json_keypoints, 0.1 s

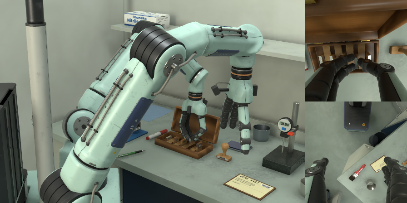R 531 15 1187, 0 0 -100, 0 100 0, 152, tips 0 -92 177, 15 90 178, -15 90 178. L 519 588 928, -2 1 -100, 71 -70 -2, 3, tips 0 14 176, 15 -12 178, -15 -12 178. Camera 154 -1151 1703, 10 94 -33, 99 -10 2
{"right": {"points": [531.3, 14.6, 1306.8, 531.4, -71.5, 1186.8, 531.4, 100.8, 1186.8], "thumb": [0.0, -91.8, 176.7], "index": [15.2, 90.1, 178.2], "middle": [-15.2, 90.1, 178.2]}, "left": {"points": [520.9, 586.9, 1048.0, 527.2, 580.1, 927.8, 510.6, 596.7, 928.3], "thumb": [0.0, 14.3, 175.9], "index": [15.2, -11.7, 177.9], "middle": [-15.2, -11.6, 178.2]}}

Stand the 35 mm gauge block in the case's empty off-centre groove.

{"right": {"points": [531.2, 14.6, 1306.7, 531.2, -71.5, 1186.7, 531.2, 100.8, 1186.8]}, "left": {"points": [520.5, 587.9, 1047.9, 525.7, 582.5, 927.7, 511.6, 596.6, 928.2], "thumb": [0.0, 0.7, 169.5], "index": [15.2, 0.3, 173.1], "middle": [-15.2, 0.3, 173.4]}}
